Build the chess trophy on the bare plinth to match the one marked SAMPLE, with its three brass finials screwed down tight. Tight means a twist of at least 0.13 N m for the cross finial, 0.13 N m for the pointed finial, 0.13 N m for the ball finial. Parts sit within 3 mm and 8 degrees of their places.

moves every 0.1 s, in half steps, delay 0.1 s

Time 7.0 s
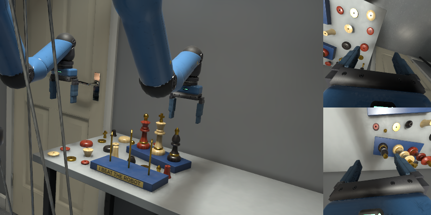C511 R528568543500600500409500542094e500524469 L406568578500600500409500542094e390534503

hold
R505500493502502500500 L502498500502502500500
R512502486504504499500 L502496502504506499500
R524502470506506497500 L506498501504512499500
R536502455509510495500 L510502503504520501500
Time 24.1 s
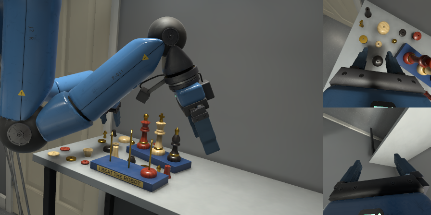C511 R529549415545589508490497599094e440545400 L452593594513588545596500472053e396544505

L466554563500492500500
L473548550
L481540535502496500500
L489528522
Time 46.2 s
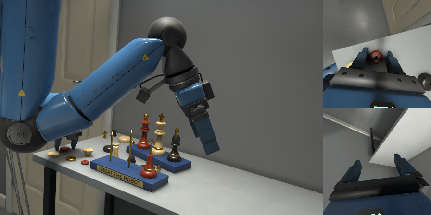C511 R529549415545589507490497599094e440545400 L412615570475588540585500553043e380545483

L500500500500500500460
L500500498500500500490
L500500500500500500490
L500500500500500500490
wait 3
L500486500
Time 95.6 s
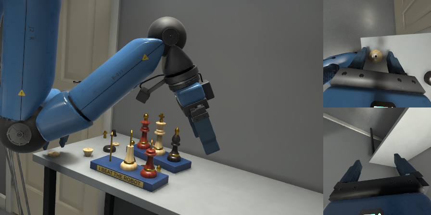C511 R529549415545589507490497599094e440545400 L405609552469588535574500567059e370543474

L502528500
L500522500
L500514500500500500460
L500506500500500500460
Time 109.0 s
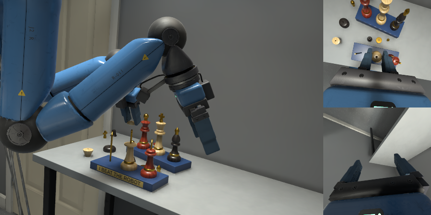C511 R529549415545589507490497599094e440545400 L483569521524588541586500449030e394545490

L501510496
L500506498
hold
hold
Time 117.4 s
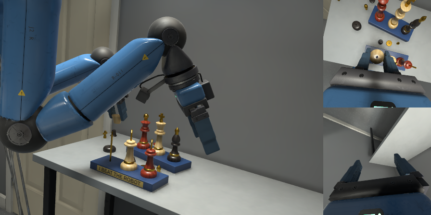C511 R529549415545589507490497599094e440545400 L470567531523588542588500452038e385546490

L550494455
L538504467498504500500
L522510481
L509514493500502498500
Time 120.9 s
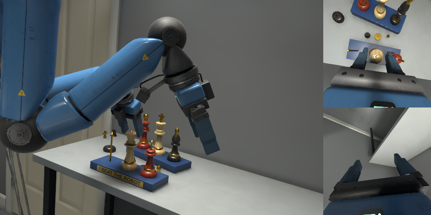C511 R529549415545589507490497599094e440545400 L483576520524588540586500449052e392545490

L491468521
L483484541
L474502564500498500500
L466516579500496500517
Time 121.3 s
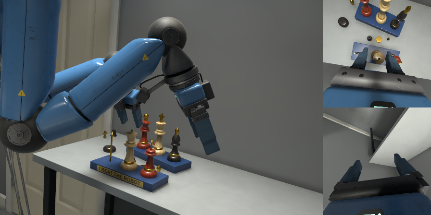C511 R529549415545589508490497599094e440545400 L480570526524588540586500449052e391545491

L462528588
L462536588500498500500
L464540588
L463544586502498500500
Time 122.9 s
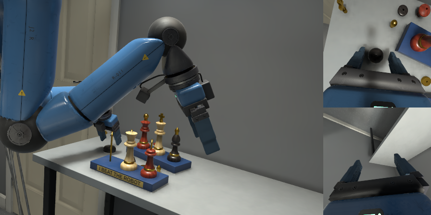C511 R529549415545589507490497599094e440545400 L457607581522589541589500453069e392545497

hold
L500508498
L500516498
L500524498
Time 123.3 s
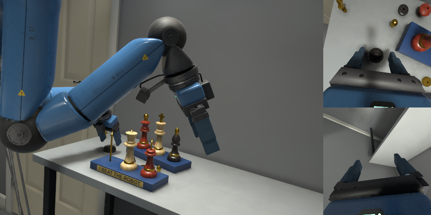C511 R529549415545589507490497599094e440545400 L457608580522588541589500453069e392545497

L500528500
L500524500
L500514500502500500460
L500508498502500500460
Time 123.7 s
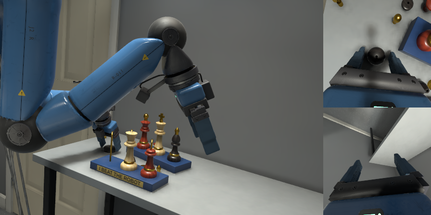C511 R529549415545589507490497599094e440545400 L457614580522588541589500454069e392545498

L500504498500500500460
L500500500500500500460
L498500500500500500460
L498500500500500500490
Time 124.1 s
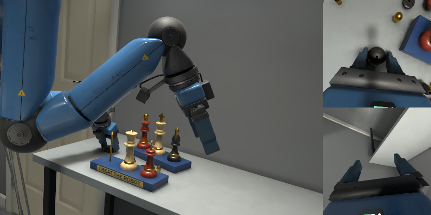C511 R529549415545589507490497599094e440545400 L457614580522588542588500453053e392545498

L500500500500500500490
L500500500500500500490
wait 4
L500490500
L500476498
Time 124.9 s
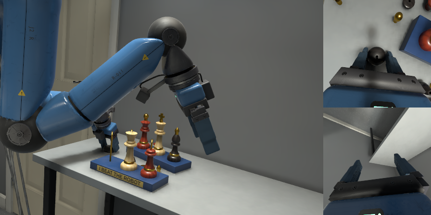C511 R529549415545589507490497599094e440545400 L457614580522588542588500453053e392545498

L501454492
L504438483
L505428465
L509424446500502500500
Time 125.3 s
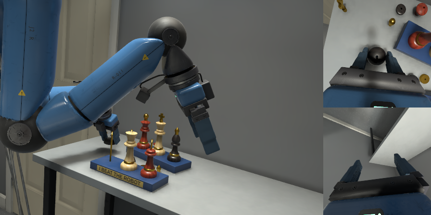C511 R529549415545589507490497599094e440545400 L458603578522588542588500453053e390545496

L511426434
L512434428498502500500
L513440421498504500500
L513446417
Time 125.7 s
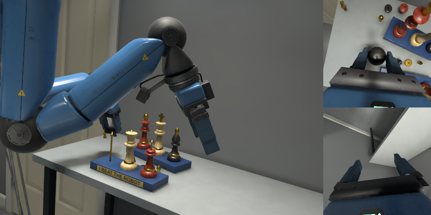C511 R529549415545589507490497599094e440545400 L460586560523588541587500452053e384546489

L514450413500502500500
L514456413500504500500
L513466419
L512478428498502500500
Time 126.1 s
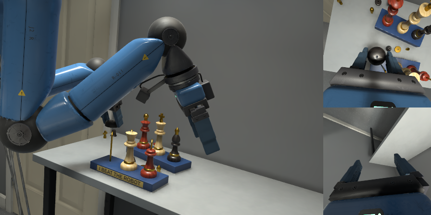C511 R529549415545589507490497599094e440545400 L463576542523588541587501450053e378545487

L512490440
L510502454498502500500
L504510473
L500512488
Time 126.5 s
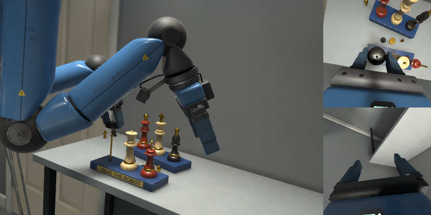C511 R529549415545589507490497599094e440545400 L465576532524588540586500449053e377545487

L501508496
L500504500
L500502500
hold
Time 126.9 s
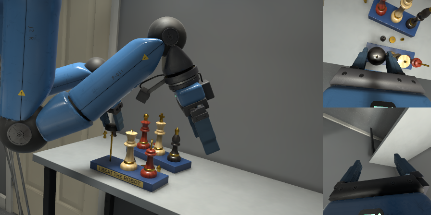C511 R529549415545589507490497599094e440545400 L465577531524588540586500449053e376545487

hold
hold
L500504502
L500508502
L500508500
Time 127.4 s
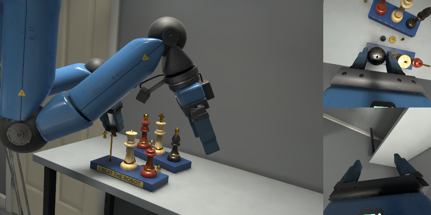C511 R529549415545589507490497599094e440545400 L465578531524588540586500449053e376545487

L500508500
L500508500
L500506500
hold
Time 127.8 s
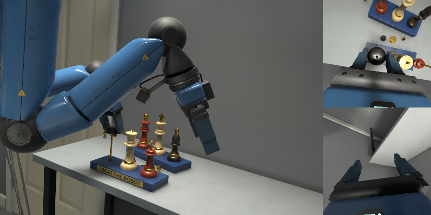C511 R529549415545589507490497599094e440545400 L465580531524588540586500449053e376545487

hold
hold
L500512500
L500528500
L500546500
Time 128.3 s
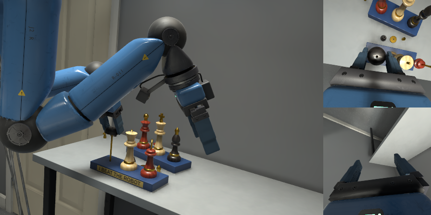C511 R529549415545589507490497599094e440545400 L465581531524588540586500449053e376545487

L500560500
L500568500
L500570500
L500564500
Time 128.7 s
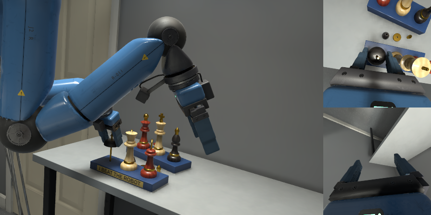C511 R529549415545589507490497599094e440545400 L465594531524588540586500449053e374545487

L500554500
L500538500
L500524500500500498513
L500510500
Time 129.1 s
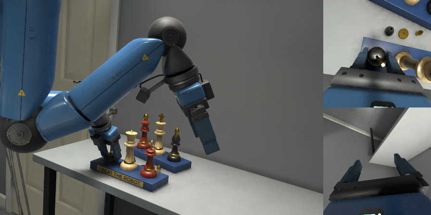C511 R529549415545589507490497599094e440545400 L465606531524588540586500449053e374545487

hold
hold
hold
hold
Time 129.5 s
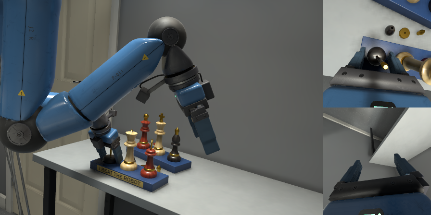C511 R529549415545589507490497599094e440545400 L465607531525588540586499449066e374545487

hold
hold
L500488500
L500472500
L500448500
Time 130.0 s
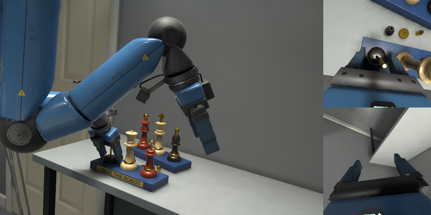C511 R529549415545589507490497599094e440545400 L465604531525588540586499449066e374545486

L500426500
L500414500
L500412500
L502424502500494500500
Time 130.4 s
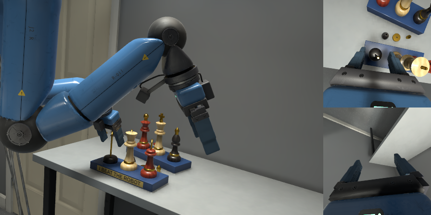C511 R529549415545589507490497599094e440545400 L465586531525588540586499449066e374545487

L506442503502484500500
L513458506502474500500
L515468508500468500500
L517476508500466498500
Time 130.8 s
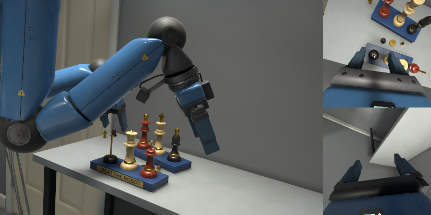C511 R529549415545589507490497599094e440545400 L467577532519588544592499462066e379545488

L517480508501464496500
L515484508501462496500
L515488506499462496487
L517490506499462496500
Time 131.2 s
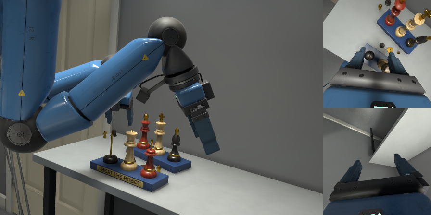C511 R529549415545589507490497599094e440545400 L471572534507587548600496492066e392545491

L517492506499464494500
L517494506499464494500
L517494506499464494500
L517494506499464492500
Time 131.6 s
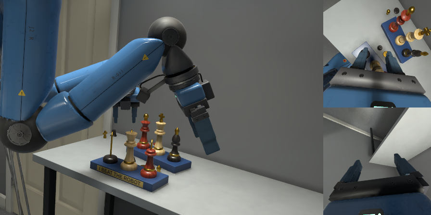C511 R529549415545589507490497599094e440545400 L475571535497587549598491520053e401544493

L517496504499464490500
L517498504499464490500
L517500504497464490500
L519500505497464490500
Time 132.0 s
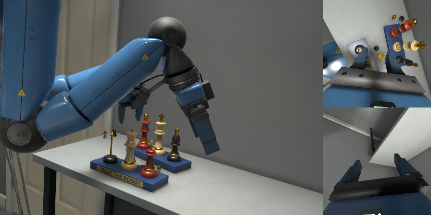C511 R529549415545589507490497599094e440545400 L478571536492588546589486544053e407543494

L519500505499464490500
L519502504498466488500
L519502504498466488500
L517502504498468488500
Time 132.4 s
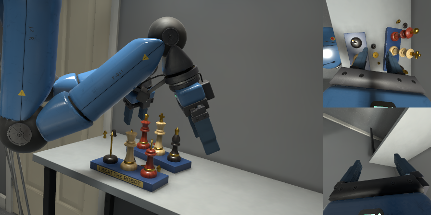C511 R529549415545589507490497599094e440545400 L483571537486590541570479569053e416540496

L515504504499470490500
L512506502499476490500
L510506501497482492500
L506504501499488494500
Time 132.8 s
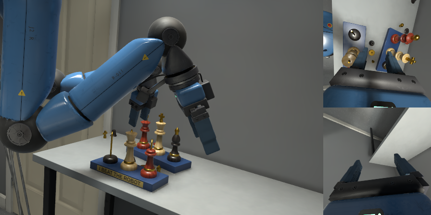C511 R529549415545589507490497599094e440545400 L485572538485591538555476580053e419539498

L504504501499492496500
hold
hold
hold
B502499500
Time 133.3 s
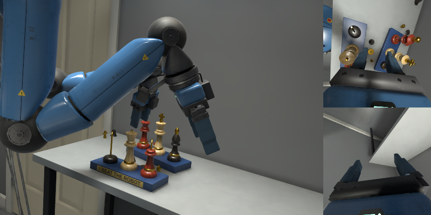C511 R529549415545589507490497599094e440545400 L486573538485592536550475583053e420538498

B508498500
L502500500 B517496500
B524494499
B529492499
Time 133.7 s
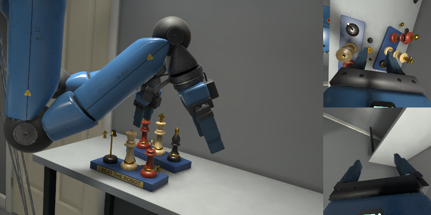C511 R534548417546589508490497599094e446545402 L492572540486592537551475583053e426538500

B531492500
B529493500
B524494500
B516496500
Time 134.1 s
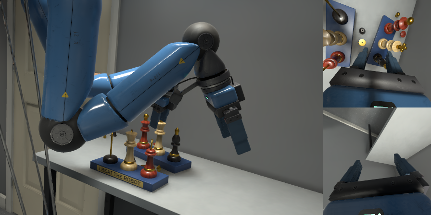C511 R547549422545589507490497599094e456545406 L505573545485592536551476583053e436538504

B508498500
hold
hold
hold
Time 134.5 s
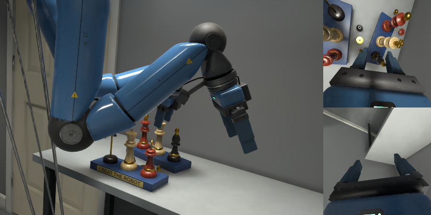C511 R549549422545589507490497599094e460545408 L507573546485592536551475583053e440538506

hold
hold
L498502498498500502500
L489506495497500506500
